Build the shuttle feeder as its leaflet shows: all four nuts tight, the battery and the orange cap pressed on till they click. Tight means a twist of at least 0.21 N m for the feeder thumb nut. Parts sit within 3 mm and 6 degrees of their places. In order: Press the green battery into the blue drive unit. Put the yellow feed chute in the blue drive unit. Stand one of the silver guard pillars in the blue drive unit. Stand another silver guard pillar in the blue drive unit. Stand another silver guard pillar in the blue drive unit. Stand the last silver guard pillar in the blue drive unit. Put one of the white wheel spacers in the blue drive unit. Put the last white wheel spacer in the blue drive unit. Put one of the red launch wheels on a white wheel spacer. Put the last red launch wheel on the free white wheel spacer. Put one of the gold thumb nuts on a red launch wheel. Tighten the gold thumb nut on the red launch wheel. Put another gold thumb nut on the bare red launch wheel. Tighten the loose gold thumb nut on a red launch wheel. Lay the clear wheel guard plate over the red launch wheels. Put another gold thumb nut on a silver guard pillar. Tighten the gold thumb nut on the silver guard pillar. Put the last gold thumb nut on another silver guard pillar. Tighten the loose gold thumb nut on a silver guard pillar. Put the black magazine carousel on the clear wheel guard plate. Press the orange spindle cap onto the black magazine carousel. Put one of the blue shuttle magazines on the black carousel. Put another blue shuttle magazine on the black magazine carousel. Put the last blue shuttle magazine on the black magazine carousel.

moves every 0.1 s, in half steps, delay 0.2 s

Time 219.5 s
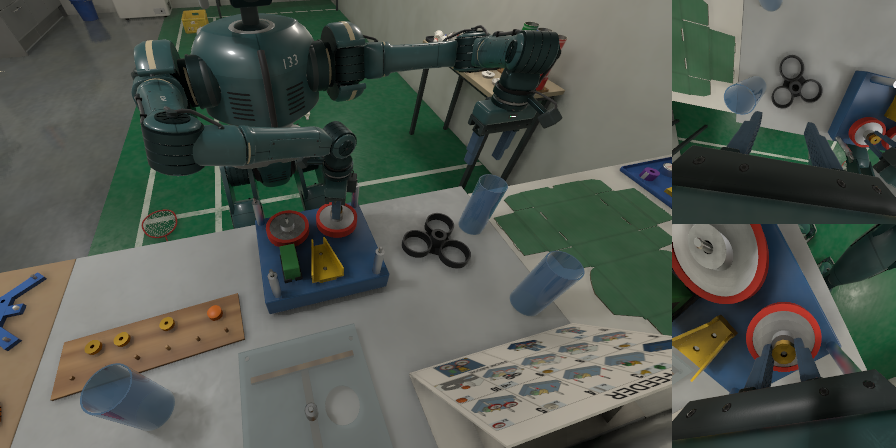C549 R502642384500600500516500599029e437569352 L583601386501600498403500475060e587571456

R500500500500562500500
R500500500500550500500
R500500498500534500500
R500500498500520500500
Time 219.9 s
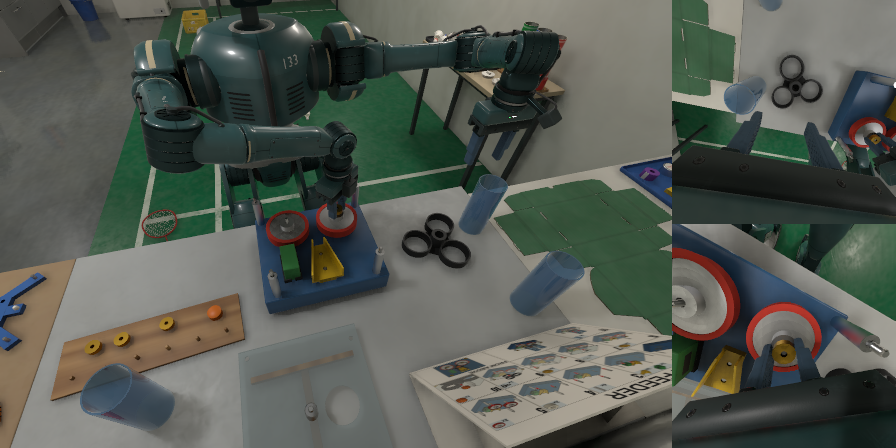C549 R502642384500600500558500581029e438568352 L583602386500600498403500475060e587571456

R500500498500512500500
hold
hold
R500500498500528500500
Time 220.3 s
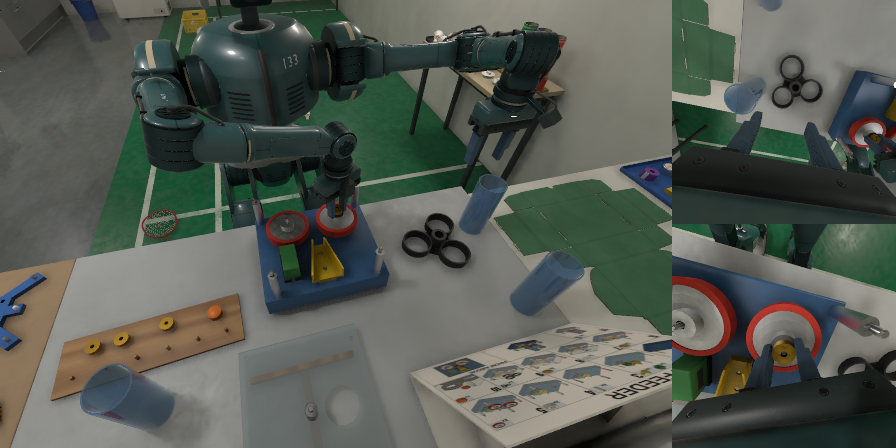C549 R502642384500600500575500567029e438568352 L583602386500600498403500475060e587571456

R500500498500552500500
R500500498500564500500
R502500498500564500500
R502500498500564500500
